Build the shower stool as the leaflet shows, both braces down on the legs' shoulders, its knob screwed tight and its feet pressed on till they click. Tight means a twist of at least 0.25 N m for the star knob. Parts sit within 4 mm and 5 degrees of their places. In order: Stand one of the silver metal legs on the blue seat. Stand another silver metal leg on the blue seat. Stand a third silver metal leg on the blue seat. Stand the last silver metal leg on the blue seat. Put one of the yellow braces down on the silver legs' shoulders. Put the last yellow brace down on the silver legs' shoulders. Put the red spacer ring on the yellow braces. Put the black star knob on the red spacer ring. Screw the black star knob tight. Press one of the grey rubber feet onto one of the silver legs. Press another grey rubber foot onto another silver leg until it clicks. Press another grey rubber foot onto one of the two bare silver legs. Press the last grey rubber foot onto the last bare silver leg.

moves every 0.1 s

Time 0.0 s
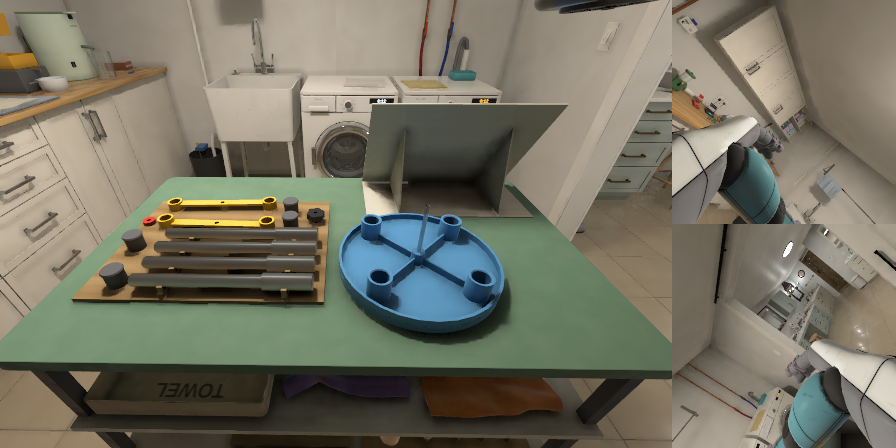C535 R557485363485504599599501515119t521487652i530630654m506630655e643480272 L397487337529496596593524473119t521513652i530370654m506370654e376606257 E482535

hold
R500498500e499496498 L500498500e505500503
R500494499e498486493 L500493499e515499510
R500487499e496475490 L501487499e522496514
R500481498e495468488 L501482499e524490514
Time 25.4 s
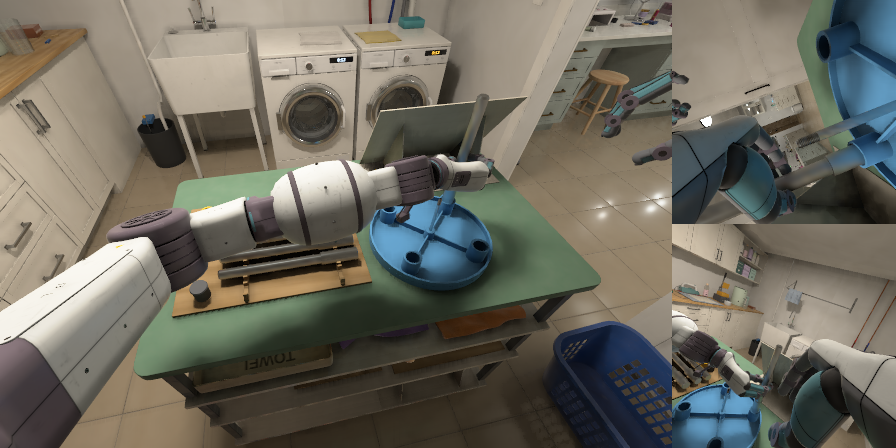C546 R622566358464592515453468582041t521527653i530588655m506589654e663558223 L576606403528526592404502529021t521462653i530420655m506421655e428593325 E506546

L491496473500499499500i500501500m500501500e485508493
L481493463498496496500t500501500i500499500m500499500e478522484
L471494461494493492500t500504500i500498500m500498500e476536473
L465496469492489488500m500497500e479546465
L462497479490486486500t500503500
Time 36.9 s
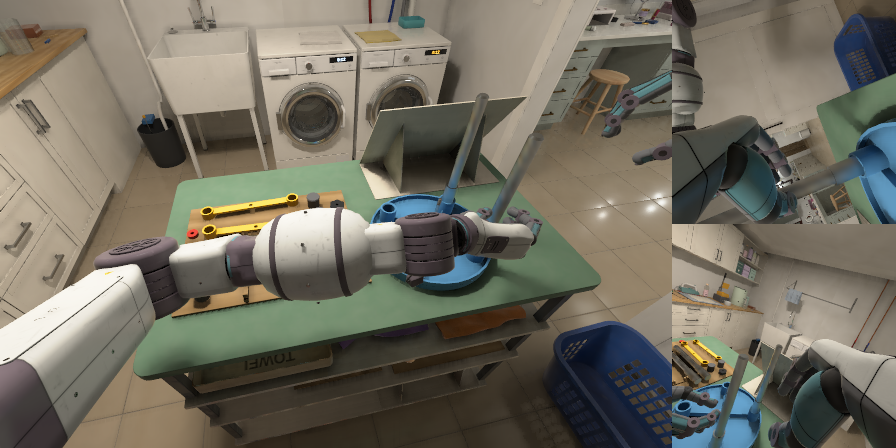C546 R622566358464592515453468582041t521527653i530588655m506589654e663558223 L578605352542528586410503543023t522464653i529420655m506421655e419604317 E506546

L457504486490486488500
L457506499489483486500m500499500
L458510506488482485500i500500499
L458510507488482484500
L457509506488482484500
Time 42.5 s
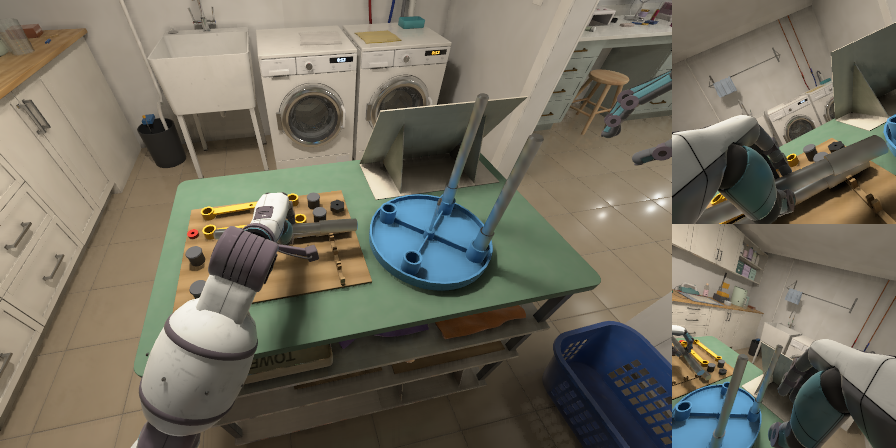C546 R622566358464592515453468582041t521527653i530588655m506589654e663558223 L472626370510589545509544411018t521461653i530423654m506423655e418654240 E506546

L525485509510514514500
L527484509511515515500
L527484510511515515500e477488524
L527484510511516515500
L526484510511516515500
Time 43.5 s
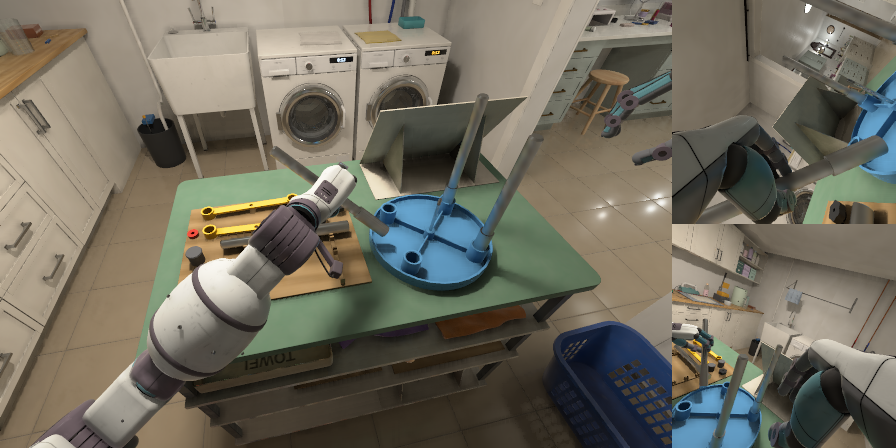C546 R622566358464592515453468582041t521527653i530588655m506589654e663558223 L498610380498568573443559443018t521461653i530423654m506423655e399640268 E506546

L525484510511516514500
L525484510510516514500
L526484511510516515500
L526484511511516515500
L525484511511516515500
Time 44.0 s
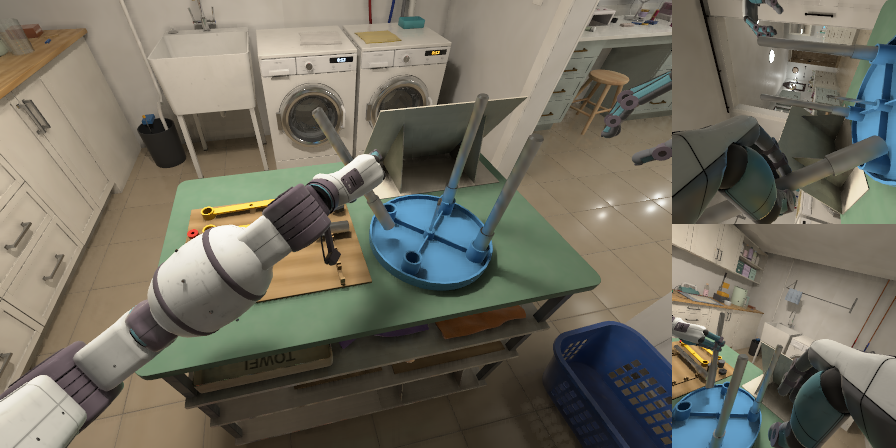C546 R622566358464592515453468582041t521527653i530588655m506589654e663558223 L512601386503550586414546476018t521461653i530423654m506423655e393625286 E506546

L525484510510516515500
L525484511510516516500
L525484511510517515500
L524483512510517515500
L524483512510516515500
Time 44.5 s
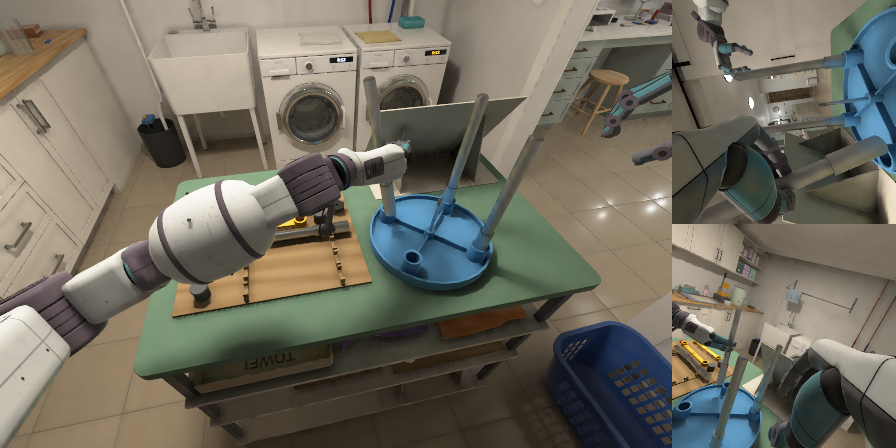C546 R622566358464592515453468582041t521527653i530588655m506589654e663558223 L526592391516534592403522509018t521461653i530423654m506423655e388604305 E506546

L522485511509515515500
L520490509508513513500
L513502507505509509500
L507515503502505505500
L502515501
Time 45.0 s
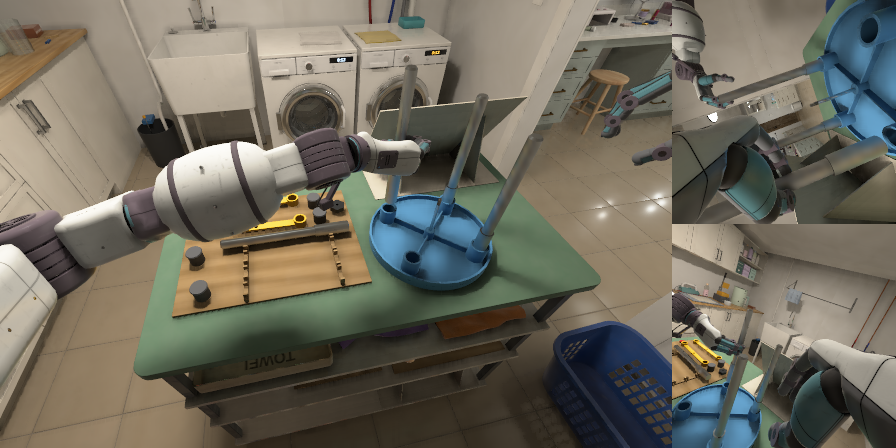C546 R622566358464592515453468582041t521527653i530588655m506589654e663558223 L535591395527527593404501528018t521461653i530423654m506423655e388586316 E506546

L501505500500501500500
hold
hold
L499503499
L499506499
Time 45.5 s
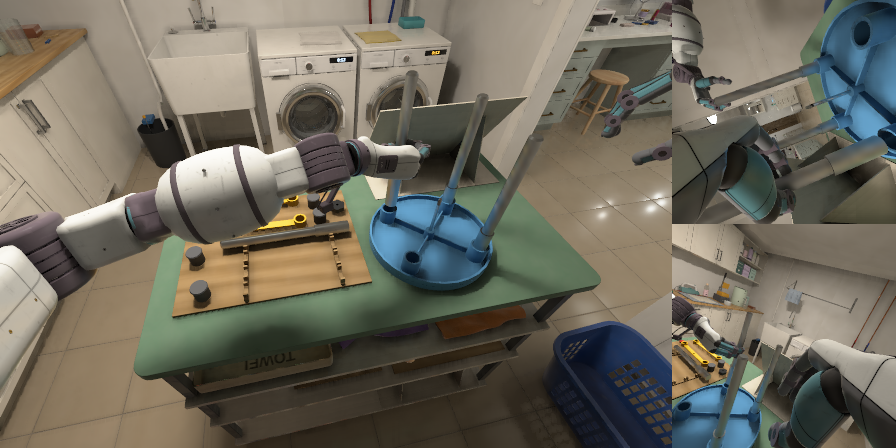C546 R622566358464592515453468582041t521527653i530588655m506589654e663558223 L535592395528527592404501529018t521461653i530423654m506423655e389586316 E506546

L499508498
L500508499
L500509499
L500510500
L500514500
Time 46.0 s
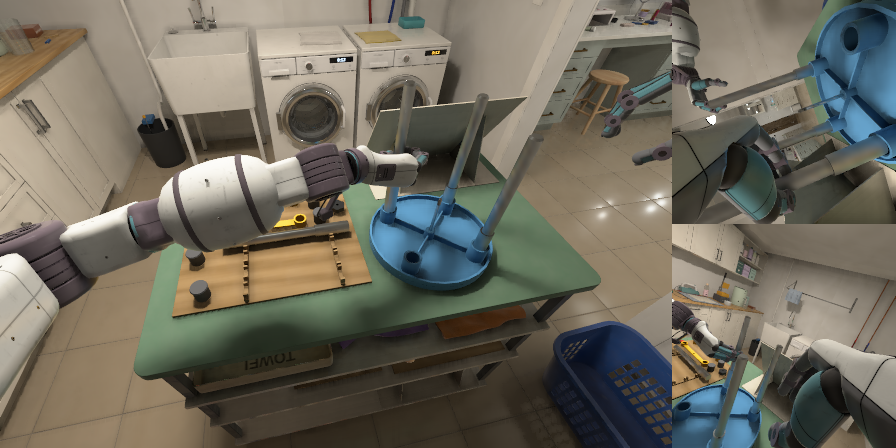C546 R622566358464592515453468582041t521527653i530588655m506589654e663558223 L535597395528527592404501529018t521461653i530423654m506423655e389589314 E506546

L500519499
L500522499
L500521500
L499514500
hold
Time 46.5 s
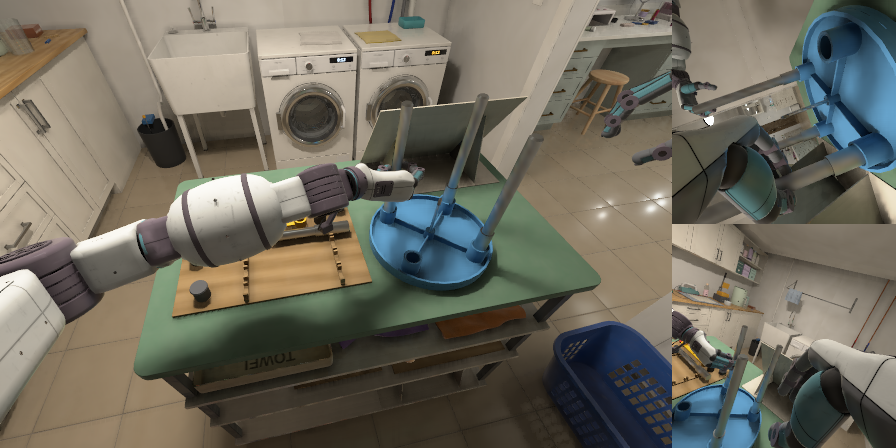C546 R622566358464592515453468582041t521527653i530588655m506589654e663558223 L535606395528526592404501529018t521461653i530423654m506423655e389595311 E506546

hold
hold
Lt502484496i500510497m500506498
L500500499t501495499i500503499m500502499
L500500498t500501500i500499500m500499500
L499500496
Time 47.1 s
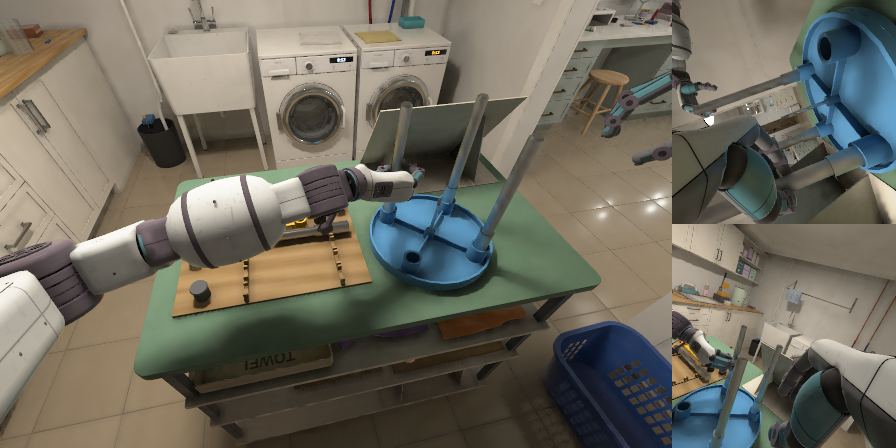C546 R622566358464592515453468582041t521527653i530588655m506589654e663558223 L535606394528527592404501529020t521462653i530422654m506422655e389595311 E506546

L496498485i500499500m500499500
L492496473i500501500m500501500
L487495466497496496500t500501500i500498500m500499500e486518479
L484496468494491492500t500503500i500497500m500496500
L483500479491487488500
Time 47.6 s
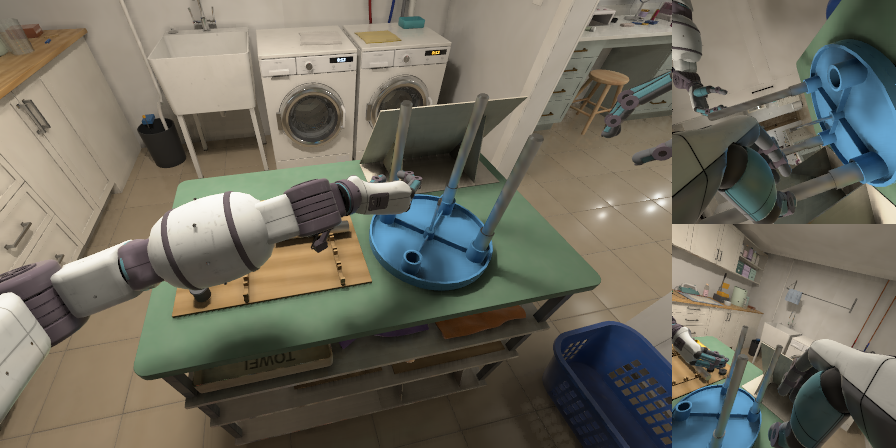C546 R622566358464592515453468582041t521527653i530588655m506589654e664558223 L529605382524530592403507523023t521464653i530420654m506420655e384602303 E506546

L485502492490485485500
L486505499489484484500t500501500
L486506500489484484500
L485504499489484484500
L485504499489483484500
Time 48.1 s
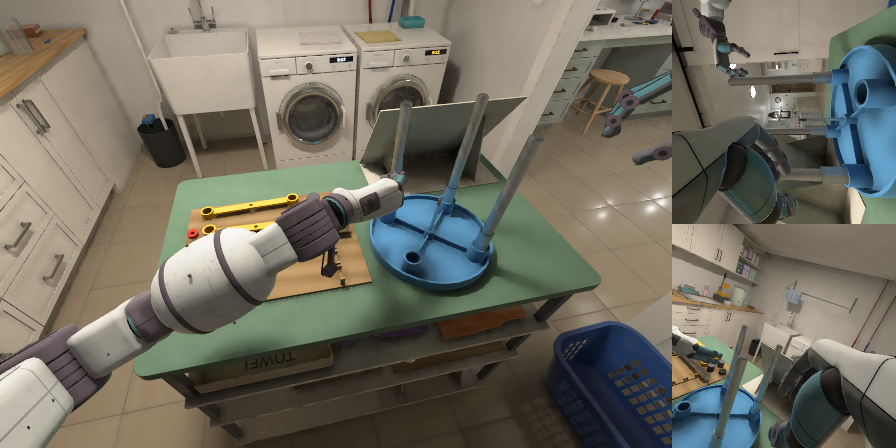C546 R622566358464592515453468582041t521527653i530588655m506589654e663558223 L521607379510544589406535494027t521466653i530418654m506417655e390623287 E506546

L484505500489483485500
L485505500489483485500
L485504501489483485500
L485505500489483484500
L485505500489483485500
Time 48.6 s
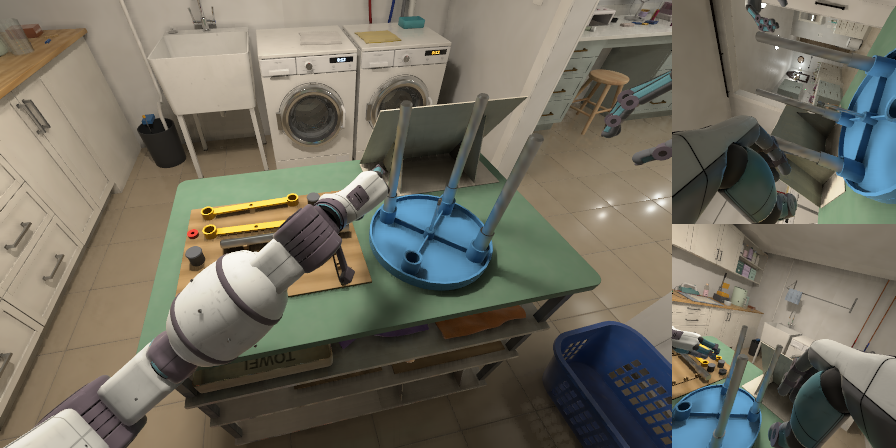C546 R622566358464592515453468582041t521527653i530588655m506589654e663558223 L512610379501561579425553460027t521466653i530418654m506417655e404639273 E506546

L485505500489483485500
L485504501489483485500
L484505501489483485500
L482505500489483485500
L478506500489483485500e526511485
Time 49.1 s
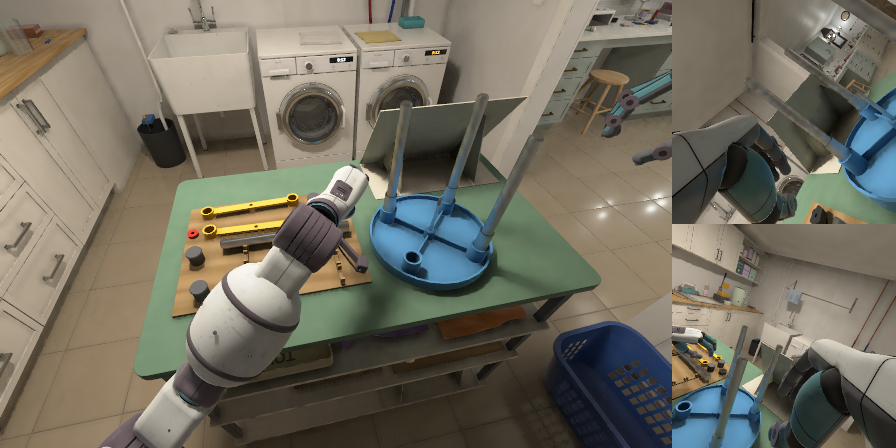C546 R622566358464592515453468582041t521527653i530588655m506589654e663558223 L505613379499575566453558433027t521466653i530418654m506417655e420649262 E506546

L473509500489484485500e507504492
L467510500489484485500e498501494
L460513500488484485500e500504488
L455515498488484485500e504506483
L450517498489484485500e501507481
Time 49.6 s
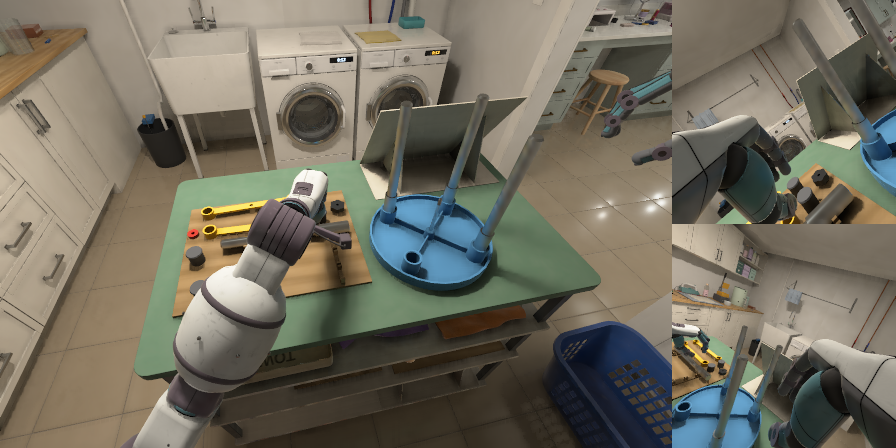C546 R622566358464592515453468582041t521527653i530588655m506589654e664558223 L486620378506588547493548412027t521466653i530418654m506417655e422651255 E506546

L448518497490485486500
L454516498491488489500
L464512498493491493500
L480507499496495496500
hold
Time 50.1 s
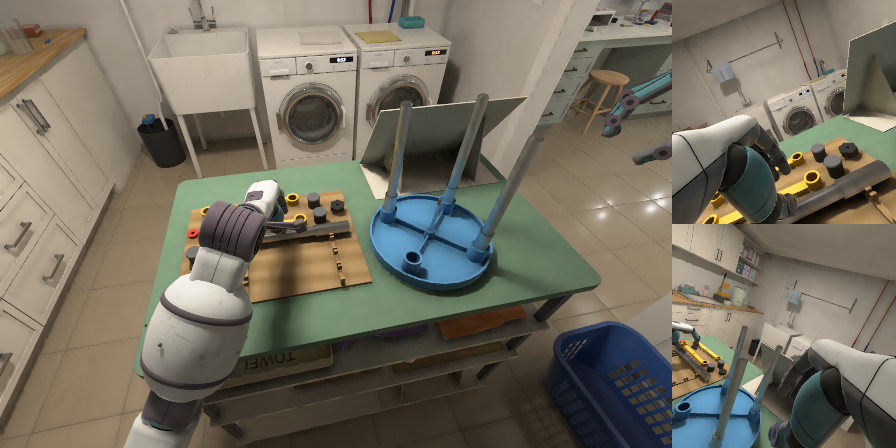C546 R622566358464592515453468582041t521527653i530588655m506589654e664558223 L466626377515592537517534408027t521466653i530418654m506417655e420653248 E506546

hold
hold
L501510503
L501521505
L502530505
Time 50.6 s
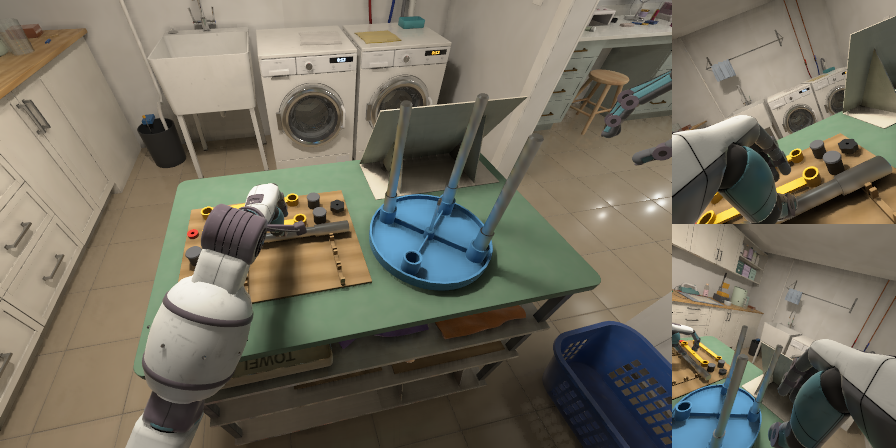C546 R622566358464592515453468582041t521527653i530588655m506589654e663558223 L466631378515592536517534407027t521466653i530418654m506417655e421653247 E506546

L502530505
L502528505
L502523505
L501514503
hold
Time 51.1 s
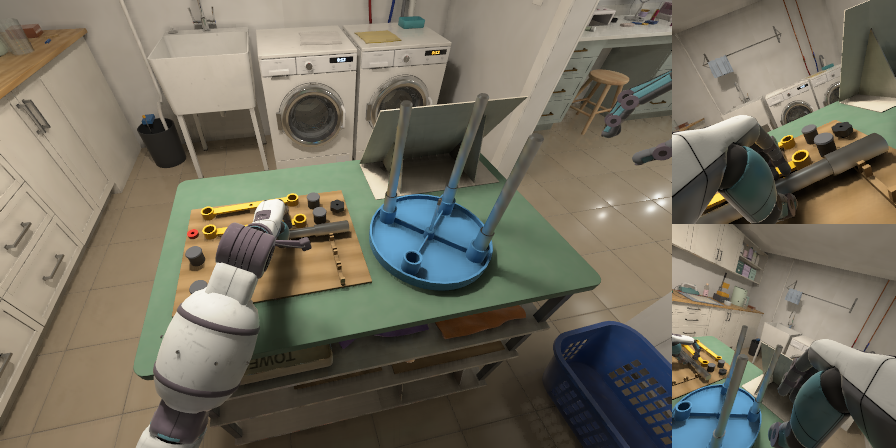C546 R622566358464592515453468582041t521527653i530588655m506589654e663558223 L467643380515592536517534407027t521466653i530418654m506417655e421655242 E506546

hold
Lt501499500i500501500m500503499
Lt501496500i500504500m500506499
Lt500492501i500508501m500505500
Lt500497500i500504500m500504500
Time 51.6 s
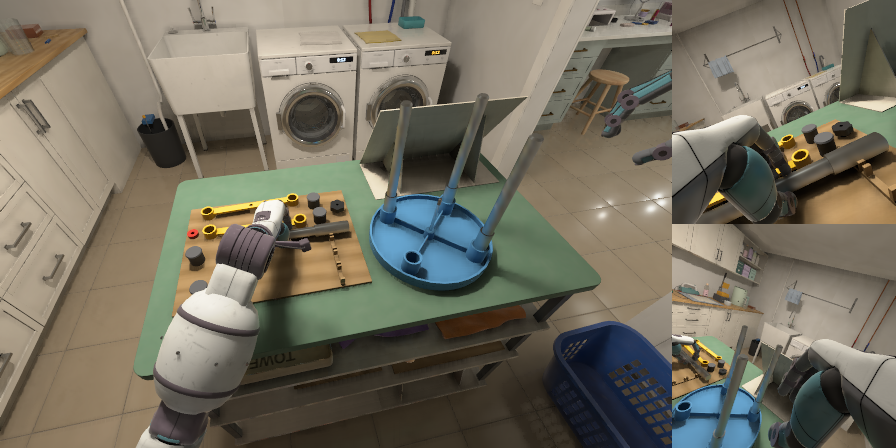C546 R622566358464592515453468582041t521527653i530588655m506589654e663558223 L467643380515592536517534408021t521463653i530421655m506421654e421655242 E506546

Li500502499m500501499
L500498500t501489496i500507497m500504498
L500494500t502480494i500512496m500506498e497498504
L500484500t502477493i500513496m500507498
L500477500i499514495m500508497
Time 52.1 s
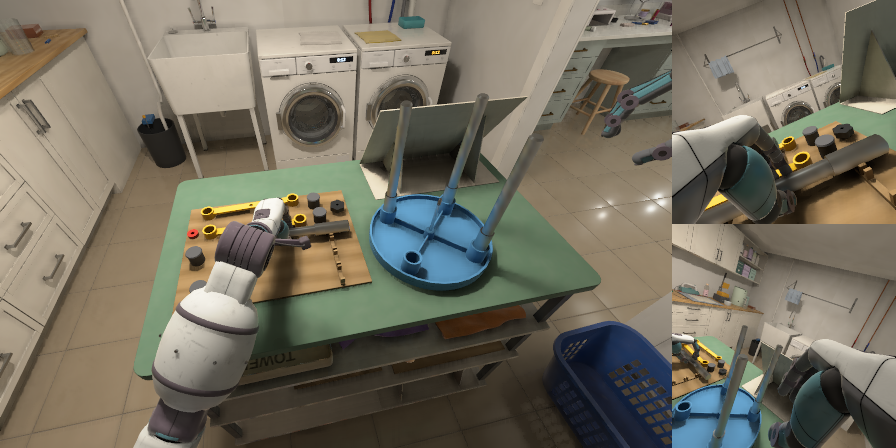C546 R622566358464592515453468582041t521527653i530588655m506589654e663558223 L467641380515592536517534408018t521461653i530423654m506423654e421654243 E506546

L500474500t502478493i499515495
L500476500
L500484500
hold
hold
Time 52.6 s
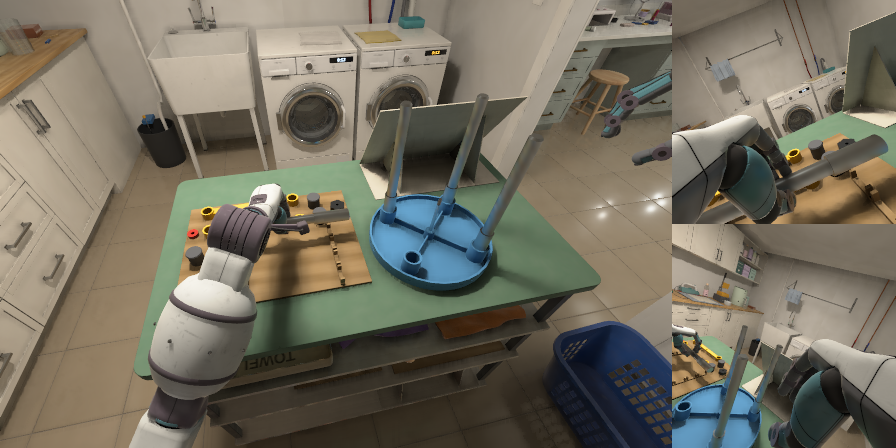C546 R622566358464592515453468582041t521527653i530588655m506589654e663558223 L467631380515592536517534408018t521461653i529423654m505423654e421653248 E506546

hold
L504491499502502502500
L509483497504504504500
L516478494506508507500
L522479491509512510500
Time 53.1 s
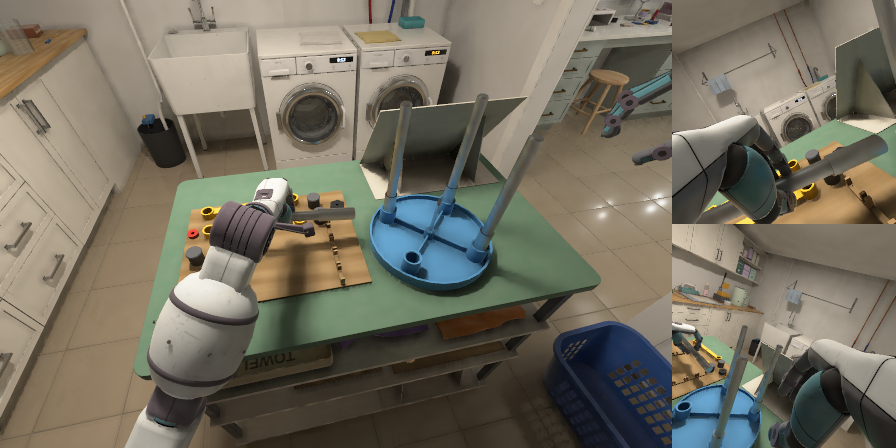C546 R622566358464592515453468582041t521527653i530588655m506589654e663558223 L471625379511590541507541409018t521461653i529423654m505423654e420652250 E506546

L527479490511515512500
L529479489512516513500e477493506
L529478489512516513500e476491509
L529477489512516513500
L529477490512516513500
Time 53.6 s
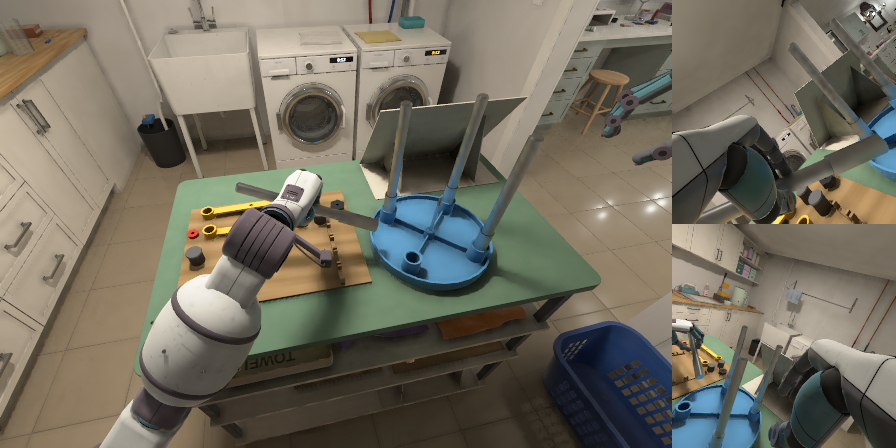C546 R622566358464592515453468582041t521527653i530588655m506589654e663558223 L486613373504581558472557423018t521461653i529423654m505423654e410649253 E506546

L529478490512516513500
L528478490512517513500
L528479489512517513500
L527481489511516513500
L528482490511516513500
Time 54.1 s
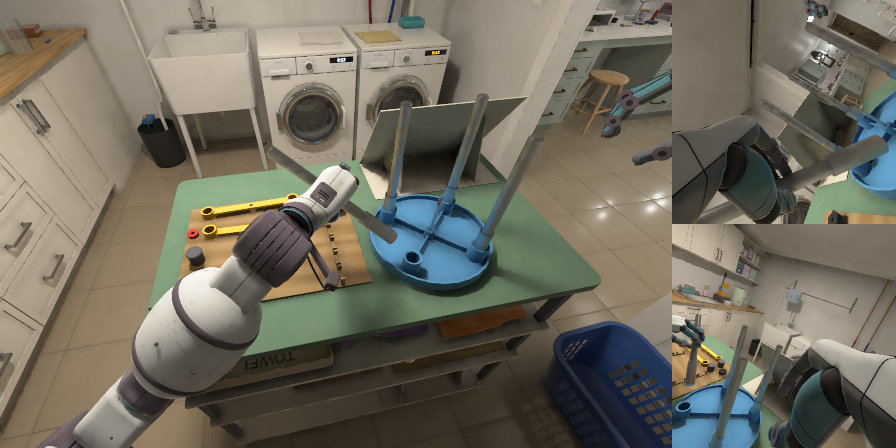C546 R622566358464592515453468582041t521527653i530588655m506589654e664558223 L500602368504568574439560448018t521462653i529423654m505423654e400642263 E506546

L528482491512517513500
L528485490512517513500
L527487490512517513500
L527489490511517513500
L526491491511516513500e481471530
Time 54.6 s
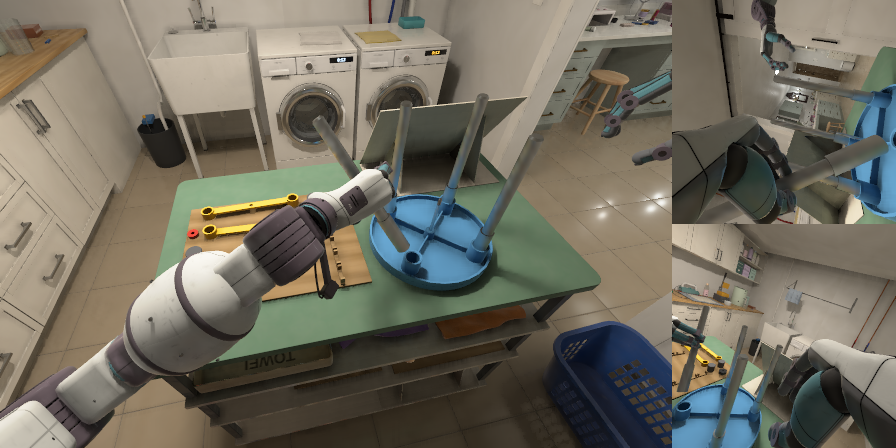C546 R622566358464592515453468582041t521527653i530588655m506589654e663558223 L515594363512552585416550482018t521462653i529423654m505423654e391632276 E506546

L527492491511516513500
L527493492512517513500
L527492492512517513500
L526492491511517513500
L526491491511517514500
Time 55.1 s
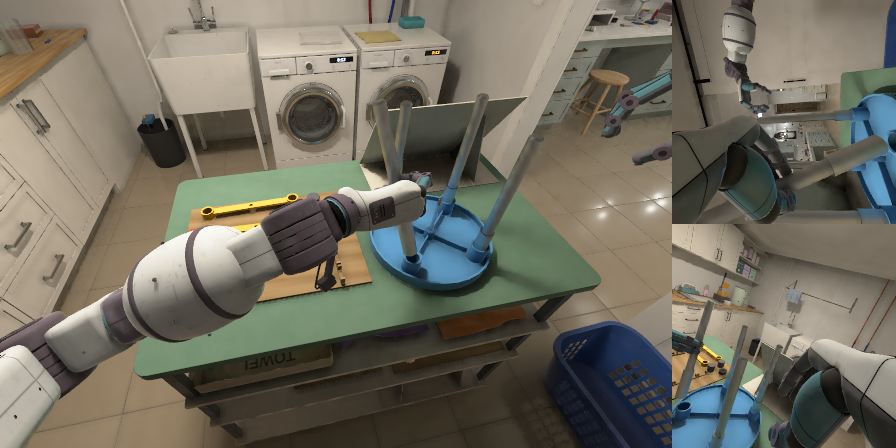C546 R622566358464592515453468582041t521527653i530588655m506589654e663558223 L529590358526537589406529516018t521461653i529423654m505423654e386616291 E506546

L526492492511517514500
L527492493511516513500
L525494493510515512500
L521497494509513511500
L514508496505509508500
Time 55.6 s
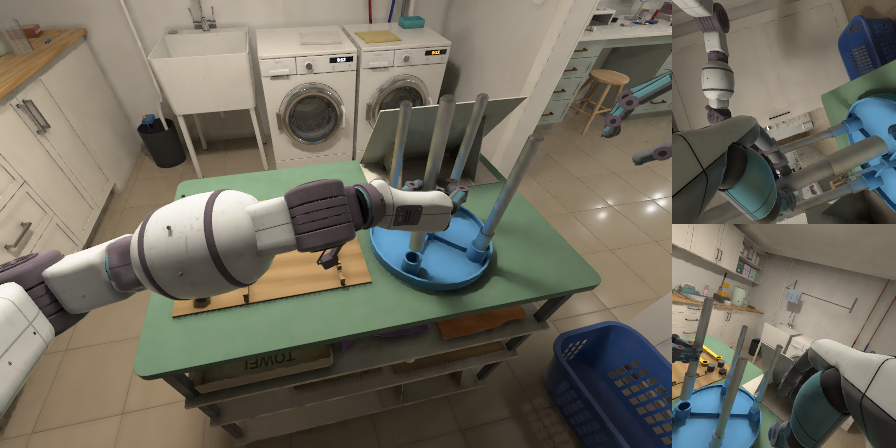C546 R622566358464592515453468582041t521527653i530588655m506589654e663558223 L542587354541526587409503542018t521461653i529423654m505423654e386598307 E506546

L507517498502506504500
L502515499
hold
L500500500500500500500
hold
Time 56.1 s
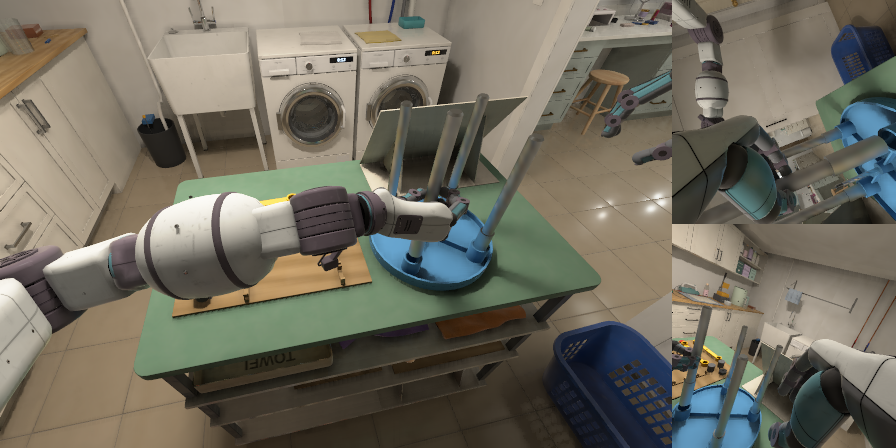C546 R622566358464592515453468582041t521527653i530588655m506589654e664558223 L543592353544526586411501545018t521461653i529423654m505423654e385596308 E506546

hold
L499504499501500500500
L498507498502500500500
L498507498
hold
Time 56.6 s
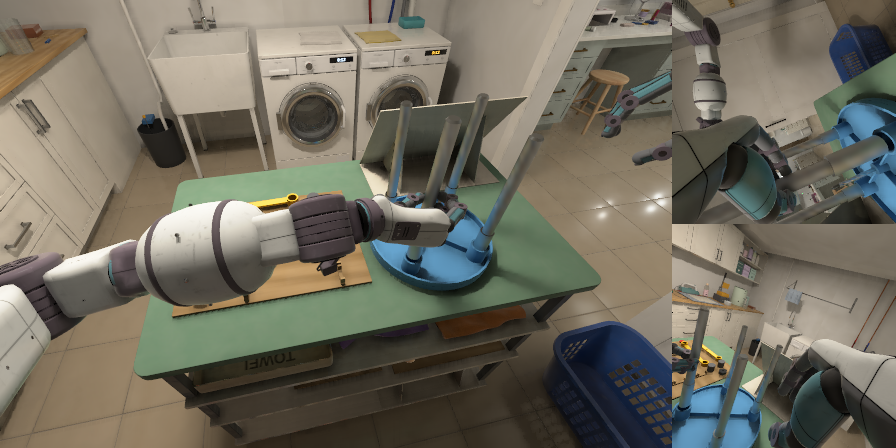C546 R622566358464592515453468582041t521527653i530588655m506589654e664558223 L542594353544525586411500545018t521461653i529423654m505423654e385598307 E506546

hold
hold
L501503499
L500506499
L500509499
L500510500
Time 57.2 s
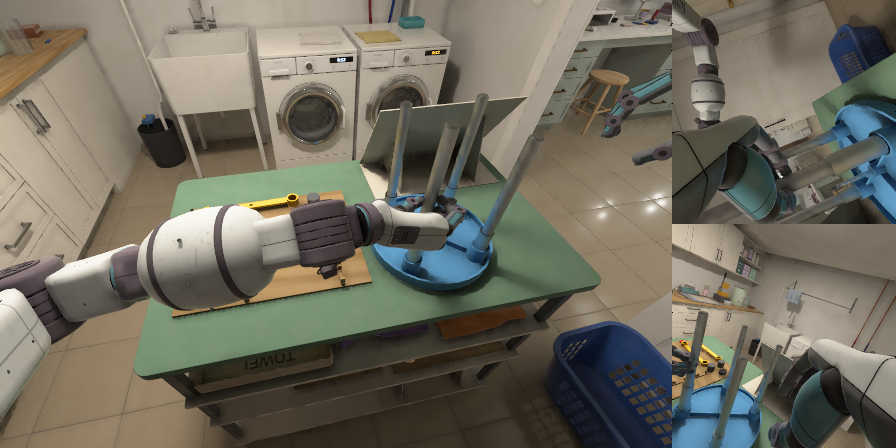C546 R622566358464592515453468582041t521527653i530588655m506589654e663558223 L542596353544525586411500545018t521461653i529423654m505423654e385599306 E506546

L500514499
L500519500
L500521500
L500520500
L499513500
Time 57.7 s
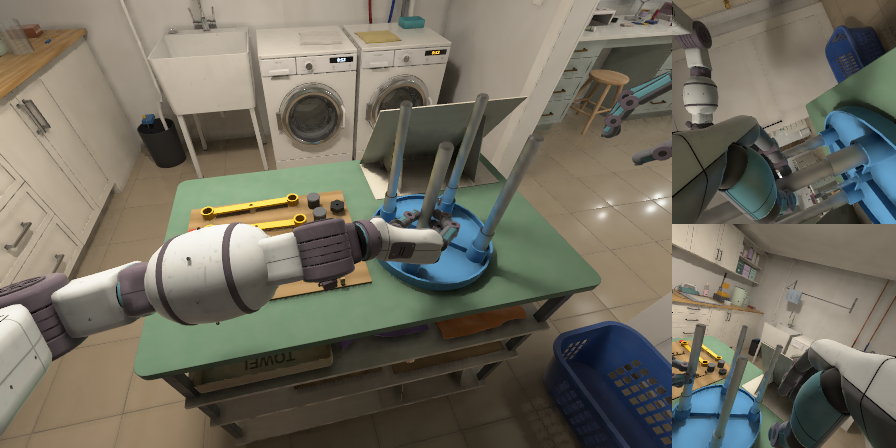C546 R622566358464592515453468582041t521527653i530588655m506589654e663558223 L542606353544525586411500545018t521461653i529423654m505423654e385604302 E506546

hold
hold
hold
L500501499t502482495i500510497m501506498
Lt501494498i500504499m500502499
L499501498t500501500i500499500m500499500
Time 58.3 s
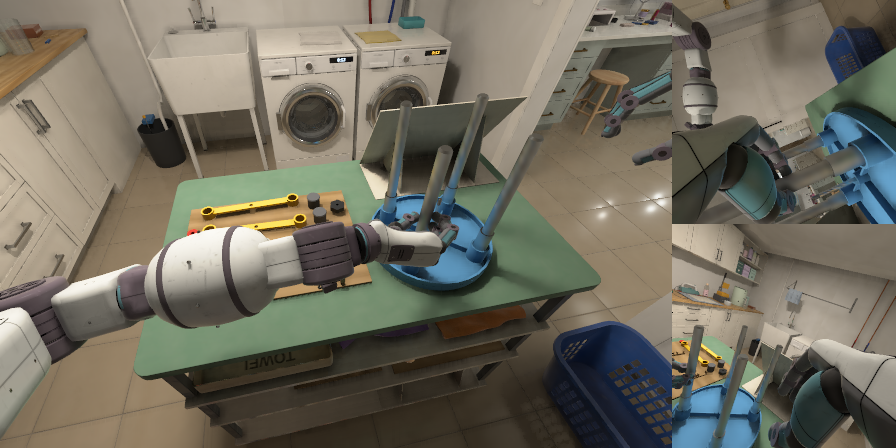C546 R622566358464592515453468582041t521527653i530588655m506589654e663558223 L542606352544525586411500545019t521462653i529423654m506423654e384605301 E506546

L498500497
L494498487i500499500m500499500
L488495476500499499500
L479496471498494497500t500501500i500498500m500498500
L474499475495489496500t500506500i500494500m500494500
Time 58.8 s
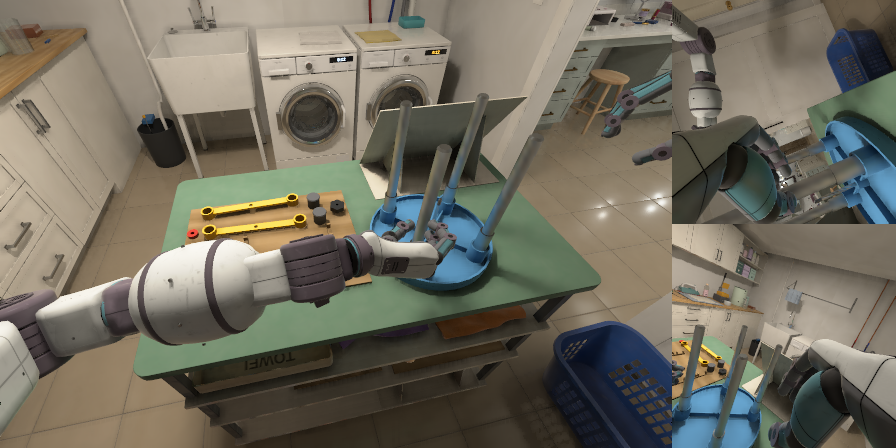C546 R622566358464592515453468582041t521527653i530588655m506589654e663558223 L538605346543525587410501544021t521463653i529422654m505421654e380609294 E506546

L475504489492484494500t501509500i500491500m500491500
L478507503491480492500t501508500i500492500m500492500
L480510510490478491500
L479510511490478492500
L479510511490478492500
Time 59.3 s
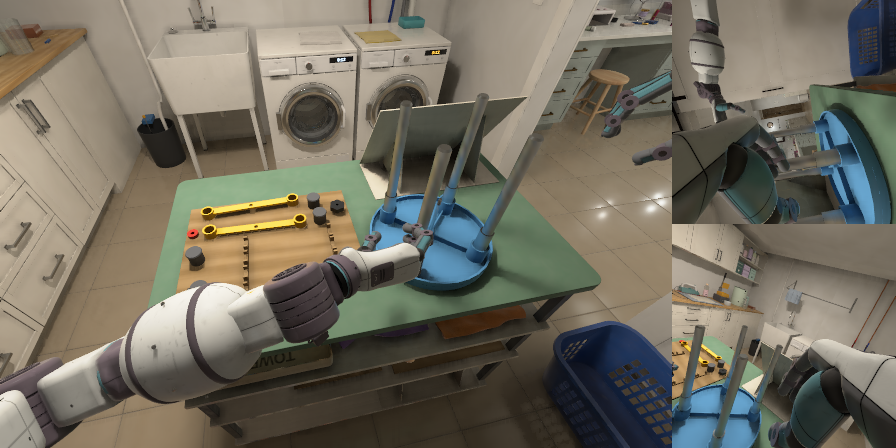C546 R622566358464592515453468582041t521527653i530588655m506589654e663558223 L524609345517537591402519510040t521472653i529412654m505411654e384627276 E506546

L479509511490478492500e525530472
L479509512490478492500e527528475
L479508513491478492500e529526477
L479510512490478492500e531525479
L479509512490478492500e533522483
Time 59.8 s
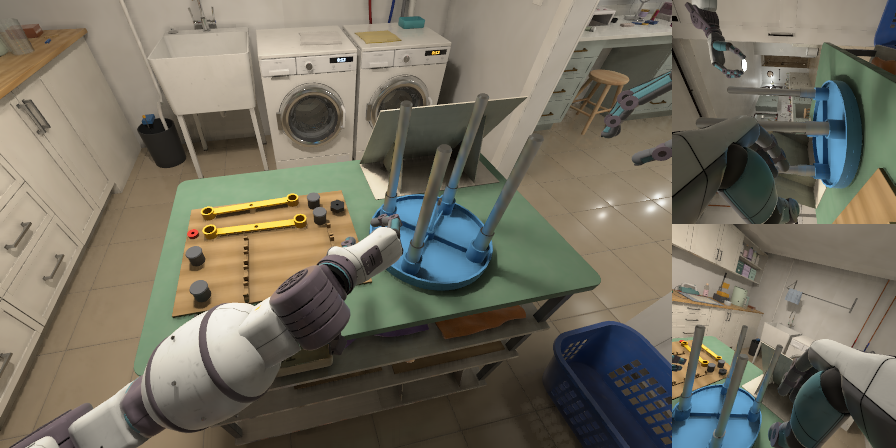C546 R622566358464592515453468582041t521527653i530588655m506589654e663558223 L512614351490553584410531470041t521473653i529412654m505411654e397640264 E506546

L479509513490478492500e534519486
L478509514490478492500e535517489
L478509514490478492500e535514492
L479509515490478492500e536512495
L479509518490478493500e536509500
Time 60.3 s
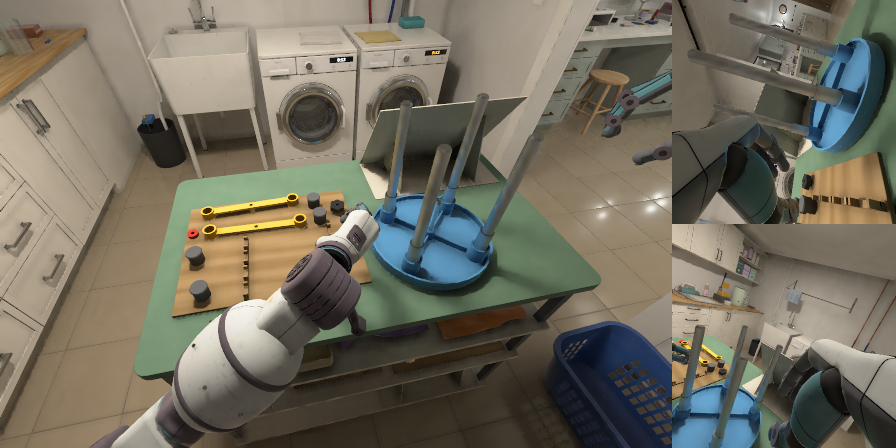C546 R622566358464592515453468582041t521527653i530588655m506589654e663558223 L500620357471571565432533434041t521473653i529412654m505411654e412648258 E506546

L479509521490478493500e536506505
L479509525489478492500
L479509529489479492500e526496522
L479509533490479492500e509487536
L478508537490479493500e500481543
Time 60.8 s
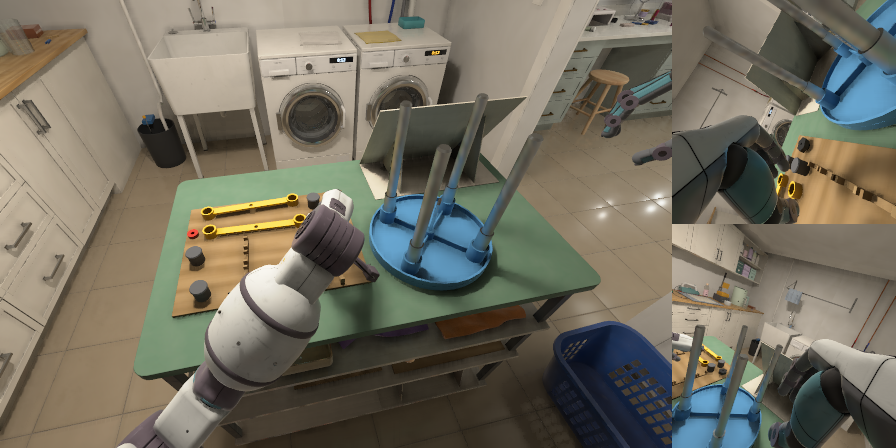C546 R622566358464592515453468582041t521527653i530588655m506589654e663558223 L489625369463585537466525409041t521473653i529412654m505411654e425648266 E506546

L478508541490478492500e507481541
L479508543490479492500e506479541
L480509542490480492500e510480537
L480507540491482493500e515483531
L485507533493485494500e518487522
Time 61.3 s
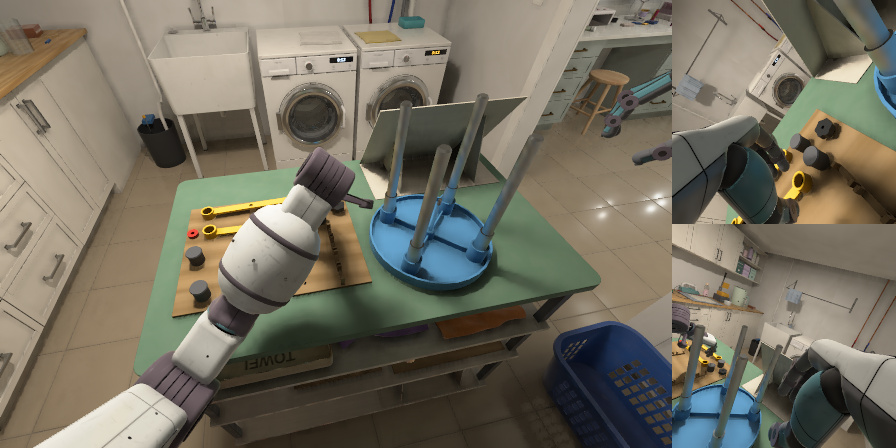C546 R622566358464592515453468582041t521527653i530588655m506589654e663558223 L478630389467594507504509400041t521473653i529412654m505411654e430638285 E506546

L489505524495489496500
L494502513498494498500
hold
hold
hold
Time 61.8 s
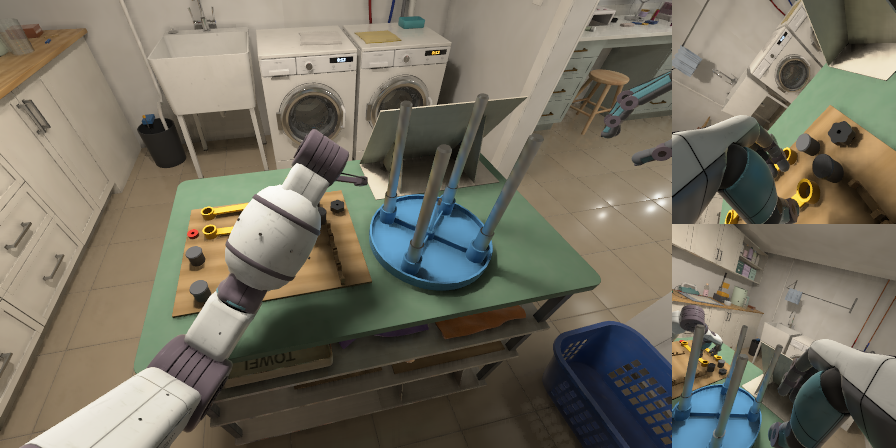C546 R622566358464592515453468582041t521527653i530588655m506589654e663558223 L476632396470595499515504401041t521473653i529412654m505411654e434635290 E506546

L500510500
L500520501
L500527501
L500524500e489504494
L500521499e481499498
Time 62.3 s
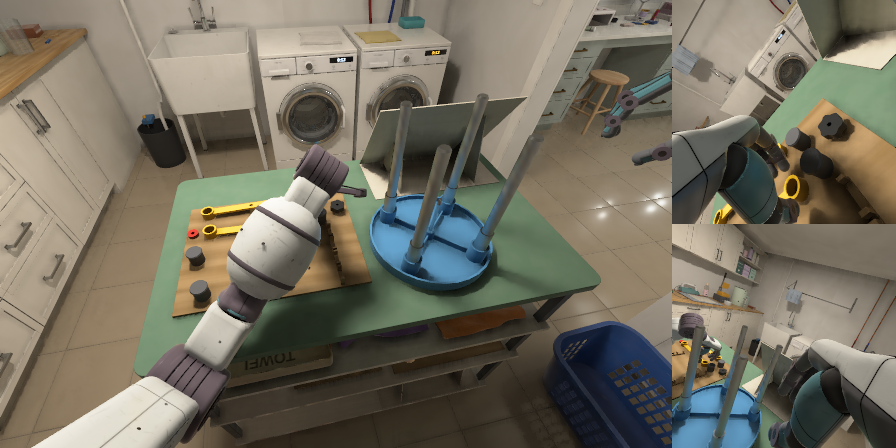C546 R622566358464592515453468582041t521527653i530588655m506589654e663559223 L476639396470595499514504401041t521473653i529412654m505411654e433637287 E506546

L499516500e484498499
L499509501
L500504500
hold
hold
